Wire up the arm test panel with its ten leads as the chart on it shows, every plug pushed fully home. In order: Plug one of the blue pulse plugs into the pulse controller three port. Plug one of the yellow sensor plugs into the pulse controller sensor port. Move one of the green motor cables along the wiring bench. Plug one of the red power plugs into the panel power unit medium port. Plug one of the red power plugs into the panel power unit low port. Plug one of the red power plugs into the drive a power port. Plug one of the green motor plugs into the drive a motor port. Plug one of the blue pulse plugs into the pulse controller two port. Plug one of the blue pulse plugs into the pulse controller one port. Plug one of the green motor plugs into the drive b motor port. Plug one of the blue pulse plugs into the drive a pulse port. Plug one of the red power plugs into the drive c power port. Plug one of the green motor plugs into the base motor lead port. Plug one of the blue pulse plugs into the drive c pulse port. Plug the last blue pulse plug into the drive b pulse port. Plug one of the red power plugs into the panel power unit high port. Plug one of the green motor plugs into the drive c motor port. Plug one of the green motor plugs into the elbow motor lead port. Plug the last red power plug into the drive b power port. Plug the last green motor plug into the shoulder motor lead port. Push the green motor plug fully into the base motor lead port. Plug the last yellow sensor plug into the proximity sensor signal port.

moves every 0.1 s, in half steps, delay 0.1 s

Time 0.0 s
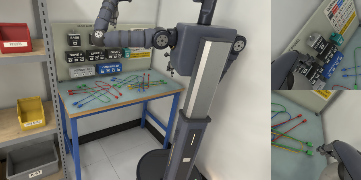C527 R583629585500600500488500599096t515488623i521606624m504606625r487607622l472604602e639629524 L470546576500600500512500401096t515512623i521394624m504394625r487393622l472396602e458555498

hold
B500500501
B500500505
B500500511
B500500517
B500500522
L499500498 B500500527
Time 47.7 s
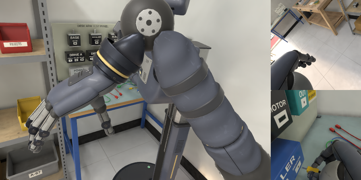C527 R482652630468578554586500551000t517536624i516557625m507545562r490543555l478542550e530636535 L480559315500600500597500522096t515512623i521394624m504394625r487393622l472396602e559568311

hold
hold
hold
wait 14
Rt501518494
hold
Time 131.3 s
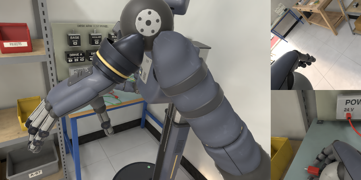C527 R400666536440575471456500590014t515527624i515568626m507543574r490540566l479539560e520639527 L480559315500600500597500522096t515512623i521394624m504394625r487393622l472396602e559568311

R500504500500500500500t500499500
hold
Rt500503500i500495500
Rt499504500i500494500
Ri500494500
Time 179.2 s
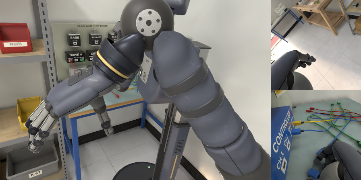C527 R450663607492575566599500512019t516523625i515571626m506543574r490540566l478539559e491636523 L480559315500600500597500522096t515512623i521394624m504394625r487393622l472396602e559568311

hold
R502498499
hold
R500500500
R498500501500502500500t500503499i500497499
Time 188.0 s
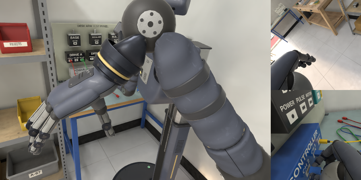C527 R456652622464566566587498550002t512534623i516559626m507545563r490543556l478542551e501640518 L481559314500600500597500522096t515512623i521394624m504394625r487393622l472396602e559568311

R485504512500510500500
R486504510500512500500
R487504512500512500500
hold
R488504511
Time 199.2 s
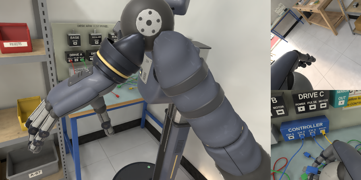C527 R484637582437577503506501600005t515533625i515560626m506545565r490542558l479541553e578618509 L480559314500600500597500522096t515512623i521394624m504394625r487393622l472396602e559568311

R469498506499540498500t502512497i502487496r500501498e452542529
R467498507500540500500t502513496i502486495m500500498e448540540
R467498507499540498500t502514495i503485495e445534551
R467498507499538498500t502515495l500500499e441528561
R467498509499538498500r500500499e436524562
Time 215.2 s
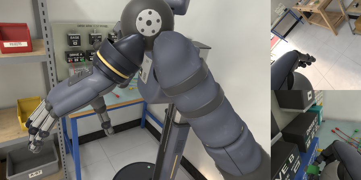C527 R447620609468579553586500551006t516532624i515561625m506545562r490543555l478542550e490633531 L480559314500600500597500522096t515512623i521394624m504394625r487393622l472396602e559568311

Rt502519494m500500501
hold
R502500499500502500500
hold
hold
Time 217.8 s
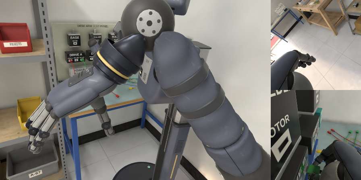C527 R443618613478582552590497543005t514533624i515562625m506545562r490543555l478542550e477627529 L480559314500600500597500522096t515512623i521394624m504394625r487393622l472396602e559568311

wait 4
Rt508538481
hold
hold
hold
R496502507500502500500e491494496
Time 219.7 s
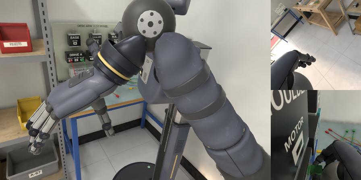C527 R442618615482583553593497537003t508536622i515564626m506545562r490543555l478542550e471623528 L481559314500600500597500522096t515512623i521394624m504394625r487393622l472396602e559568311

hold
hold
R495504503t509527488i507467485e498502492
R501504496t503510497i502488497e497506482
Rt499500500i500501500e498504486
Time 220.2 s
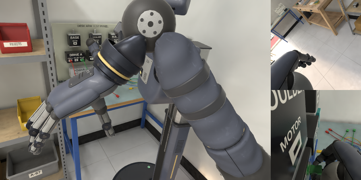C527 R442618614481582554593497537004t509535623i515564626m506545562r490543555l478542550e471623526 L480559314500600500597500522096t515512623i521394624m504394625r487393622l472396602e559568311

R500500494500498500500t499499500i500502500
R511486479500492500500t499497500i500503500e500510475
R524470459500482500500t500496499i500503499e496514452
R534462433500474500500t503490501i500506499m500499505r500498504l500499504e503522433
R538470416502470499500t505491501i500504499m500498507l500499503e527532435
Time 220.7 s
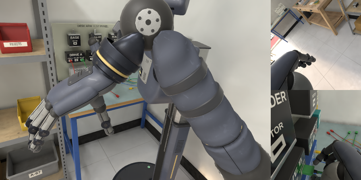C527 R446613606474582551587497549012t509530623i515570625m506545563r490543556l478541551e471626517 L480559315500600500597500522096t515512623i521394624m504394625r487393622l472396602e559567311

R528494408502466499500t505493502i500501500m500499508r500498507l501498506e555544442
R516516409501464502500m500500506r500500504l501499503e567546439
R502528421501464502500t502499500m500500505r500500502e565538440
R491528434501464502500m500500502r500500502l500500502e561528447
R484526440501464502500t501500500m500500502e565526464
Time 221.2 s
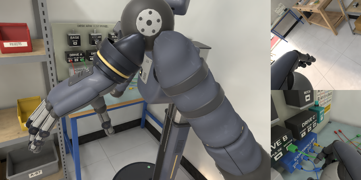C527 R449616583458581541567498574019t514523624i515571625m506543573r490541562l478539557e487637501 L480559315500600500597500522096t515512623i521394624m504394625r487393622l472396602e559567311

R482526445501462502500r500500502e580528490
R484530446501462502500r500500502l501500502e586526505
R485530448501462502500e587520510
R483528449499462502500e590514522
R480528447499462502500r500499501e593508534
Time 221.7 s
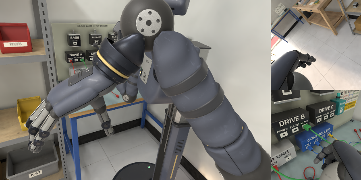C527 R443624567445580524537498593019t515523624i515571625m506543574r490541565l479539559e510643502 L480559315500600500597500522096t515512623i521394624m504394625r487393622l472396602e559567311

R482528445499462502500e596502543
R484528446499462504500e594496550
R485528448499462504500e587488558
R481528449499462502500e575482567
R477528450499462502500e567474576
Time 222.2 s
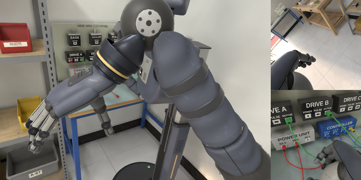C527 R438631552438579503503498600019t515523624i515571625m506543574r490540566l479539559e533641515 L480559314500600500597500522096t515512623i521394624m504394625r487393622l472396602e559568311

R477528452499462502500e559468576
R481528451499462502500e548470558
R483526451499462502500e536478536
R482528447499462502500e529482524
R482530445499462502500e523484523
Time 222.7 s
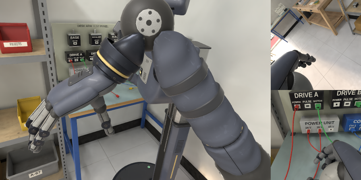C527 R433639537440577481468499595019t515523624i515571625m506543574r490540566l479539559e545634528 L480559315500600500597500522096t515512623i521394624m504394625r487393622l472396602e559568311

R482530445499462502500e515484527
R480530445499464502500e507484533
R478528446497464503500e497484536
R478528448497462503500
R478526448499462502500
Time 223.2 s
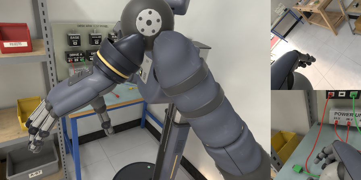C527 R428647521449576459438500578019t515523624i515571625m506543574r490540566l479539559e546630537 L480559315500600500597500522096t515512623i521394624m504394625r487393622l472396602e559568311

R479526450498462501500
R477526452498464501500
R479526458499466502500
R483522465499472502500
R487516472498478501500
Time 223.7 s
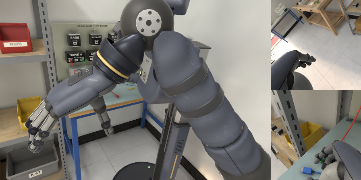C527 R423654508463575444416500555019t515523624i515571625m506543574r490540566l479539559e538627548 L480559315500600500597500522096t515512623i521394624m504394625r487393622l472396602e559568311

R494508485
hold
R500500500
hold
R496502501
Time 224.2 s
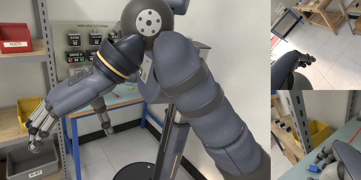C527 R423655506466574442414500551019t515523624i515571625m506543574r490540566l479539559e536626550 L480559314500600500597500522096t515512623i521394624m504394625r487393622l472396602e559568311

R484516502t501506499i501494499m500500499r500500499
R472530503t500501500i500498500m499500500r501500500
R470538504t501507499i501493499m500500499r500500499l500500499
R476542504500502500500t500498500i500501500m500500501r500500501l500499500
R486536502
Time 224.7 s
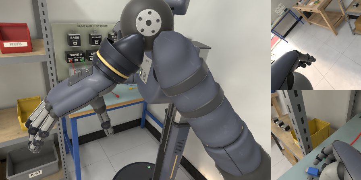C527 R417663506466574442414500551012t515528624i516566625m506543573r490540566l479539559e531628548 L480559315500600500597500522096t515512623i521394624m504394625r487393622l472396602e559568311

R496526499i499503501l500500501
R499512498e498500501
R500504500
Rr500500499
hold
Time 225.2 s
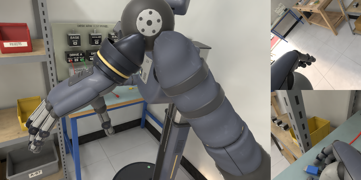C527 R416666506465574443414500551017t515524624i515569626m506543574r490540566l478539560e530629547 L480559314500600500597500522096t515512623i521394624m504394625r487393622l472396602e559568311

Rt500503501i500495500
Rt500504501i500494500
hold
Rt499506500i500493500
Rt499507500i501494500
Ri501493499
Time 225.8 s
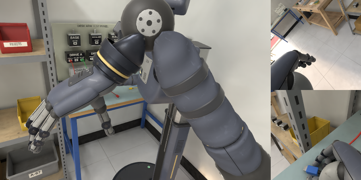C527 R416666506465574443414500552007t516530625i516561626m506543574r490540566l478539560e530629547 L480559314500600500597500522096t515512623i521394624m504394625r487393622l472396602e559568311

Rt499507499i501492499
Rt499506498i501494498m500500499l500500499
Rt499511496i501490496m500500497r500501498l500500498
Rt500515494i502485494r500500497l501500497
Rt500516495m500500497r500500497
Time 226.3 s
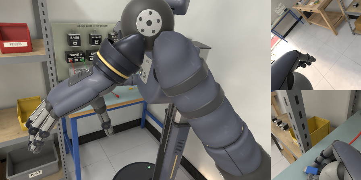C527 R416666506466574443414500551004t517531625i516558625m506543572r490540564l478539558e530629547 L480559314500600500597500522096t515512623i521394624m504394625r487393622l472396602e559568311

Rm500500497r500500497l501501497
Rt500515496m500500497r500500497
R500498500m500500497r500500497l501500498
R501476502500506500500m500500497r500500497l500500498
R499450502500516500500t500513496i502488496m500500497l500500498
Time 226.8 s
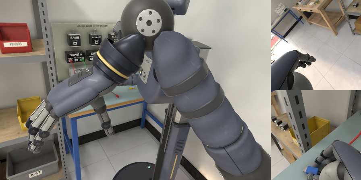C527 R416664506465574443415500553004t516532625i516559625m507544568r490540560l479540554e531629546 L480559315500600500597500522096t515512623i521394624m504394625r487393622l472396602e559568311

R498434509500524500500t500508498i501492498m500500497r500501497l500500498
R498432517502532499500m500500497l500501498
R497444530502536499500t500509497i501491497m500501498
R495460536499538498500t501511497i502489496m500501498r499501499
R494470539499538498500t501512497i502488496l500501499e484522455
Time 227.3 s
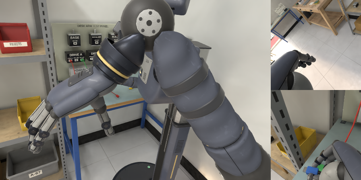C527 R415649513450575456434501575005t516532624i516559626m507545564r490541557l478541552e531636533 L480559314500600500597500522096t515512623i521394624m504394625r487393622l472396602e559568311

R495470538502538499500t501514496i502487496r500501499e479520458
R497470538502538499500t501515495i502486495m500500499r500502499e476518457
R499470535501538498500
R497472536501538498500e463512468
R493472535499538498500e457504495
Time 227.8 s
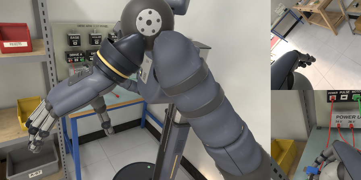C527 R414641524439576477464500593005t516532624i516559626m507545563r490543556l478542551e524641523 L480559314500600500597500522096t515512623i521394624m504394625r487393622l472396602e559568311

R493470535500536500500e451502496
R495470536502536499500e450504482
R495470536501538498500e445504473
R495470536501538498500e442502474
R495470536499538498500e441498478
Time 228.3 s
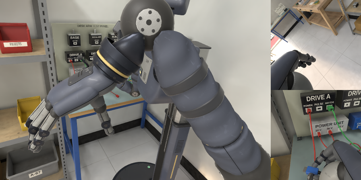C527 R412633535436576499499500600004t516532624i516559626m507545563r490543556l478542551e511641519 L480559314500600500597500522096t515512623i521394624m504394625r487393622l472396602e559568311

R495470538499538498500t501510497i502490496
R494468541499538498500t501511497i502488496
R492468539499538498500t501507498i501492498
R491470537499538498500i501493498m500500501r500500501l500500501
R493470535501538498500m500500502r500499501
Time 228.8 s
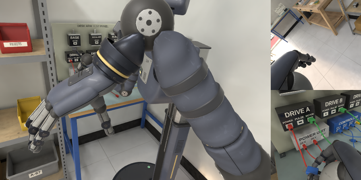C527 R410625546440577521534501594005t516532624i516559626m507545563r490543556l478542551e493638514 L480559315500600500597500522096t515512623i521394624m504394625r487393622l472396602e559568311

R494470534501536498500r500499502e438480485
R496470534499536498500e441476488
R495472536499538498500e441472497
R490472542500538500500m500499501l501499501e438468493
R481478554500536500500e437464489
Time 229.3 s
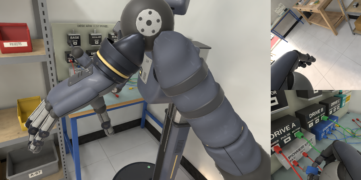C527 R409617557452578540564500577005t516532624i516559626m507545565r490542558l478541552e477631512 L480559315500600500597500522096t515512623i521394624m504394625r487393622l472396602e559568311

R473486565499534498500e437460487
R472502575500530500500e441460488
R474518577500526500500t501508498i501491497e453462494
R479520563500522500500t501510498i501489497m500501499r500500499l500501499e464468505
R483516546500516500500t502511497i502488496m500501498r500501498e470474506
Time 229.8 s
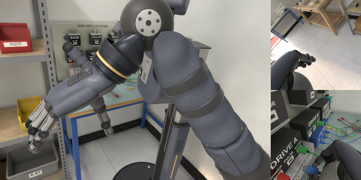C527 R403618576465579550582500557005t516532624i516559626m507544565r490542558l478541553e463621510 L480559315500600500597500522096t515512623i521394624m504394625r487393622l472396602e559568311

R489510528500510500500t502512497i502487496e481482497
R493504514t501508498i501491497l500500499e488488493
R496502509502502501500t500507498i501493498e495494495
R498502509502502501500m500500501r500500501l501500500
R499502504500502500500r500499501l501500501
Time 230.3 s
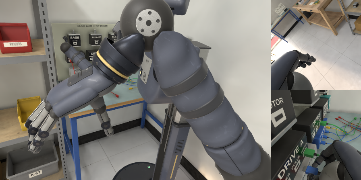C527 R401620580467578553585500552005t516531625i516559626m507545564r490543557l478541551e459618509 L480559314500600500597500522096t515512623i521394624m504394625r487393622l472396602e559568311

Rt501507498
R500500500
hold
hold
hold
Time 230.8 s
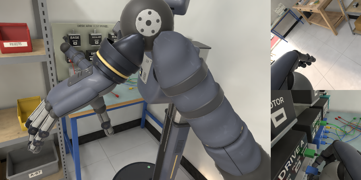C527 R401620581468579553586500552005t516531624i516559626m507545564r490542558l479541552e459618510 L480559314500600500597500522096t515512623i521394624m504394625r487393622l472396602e559568311

Rm500499501r500500501l500499501
hold
hold
hold
hold
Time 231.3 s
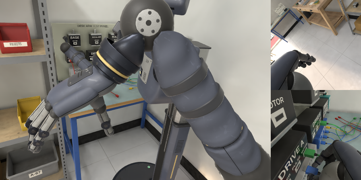C527 R401620581468579553585500552005t516531624i516559626m507544565r490542559l478540553e459618510 L480559314500600500597500522096t515512623i521394624m504394625r487393622l472396602e559568311

hold
hold
hold
hold
hold
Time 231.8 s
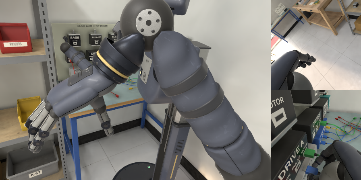C527 R401620581468579553585500552005t516531624i516559626m507544565r490542559l478540553e459618510 L480559315500600500597500522096t515512623i521394624m504394625r487393622l472396602e559568311

hold
hold
hold
hold
hold
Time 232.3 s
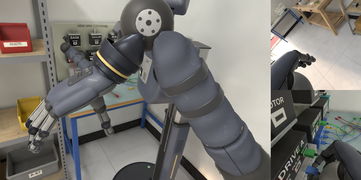C527 R401620581468579553585500552005t516531624i516559626m507544565r490542559l478540553e459618510 L480559315500600500597500522096t515512623i521394624m504394625r487393622l472396602e559568311

hold
hold
hold
hold
hold
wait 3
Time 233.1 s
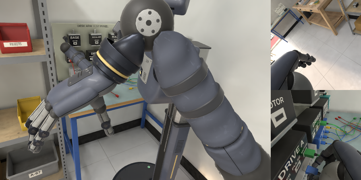C527 R401620581468579553585500552005t516531624i516559626m507544565r490542559l478540553e459618510 L480559315500600500597500522096t515512623i521394624m504394625r487393622l472396602e559568311

hold
R501498502498502501500
R497496503493506496500e480480495
R493496506487508491500e465460491
R491494506484510488500e458448490
R491494506485512489500e460448496
R490494511490508494500e472462505
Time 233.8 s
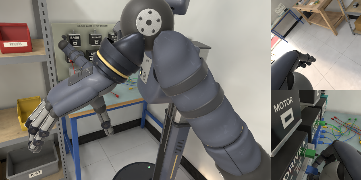C527 R400619582477585547589499546005t516531624i516559626m507544565r490542559l478540553e451608508 L480559314500600500597500522096t515512623i521394624m504394625r487393622l472396602e559568311

R492496517
R492498517
R493498512
Rt503508498i502490497r500500499
R497500505t503509498i502489496m500501499l500501499
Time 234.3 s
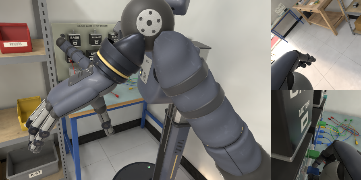C527 R398618585479587545590499544004t515532624i516560626m507544565r490542559l478540553e449604510 L480559314500600500597500522096t515512623i521394624m504394625r487393622l472396602e559568311

Rt503510498i502487496r500501498
Rt503512497i502486495m500501498l500501498
Rt503513496i502485495
Rt504514496
Rr499500499
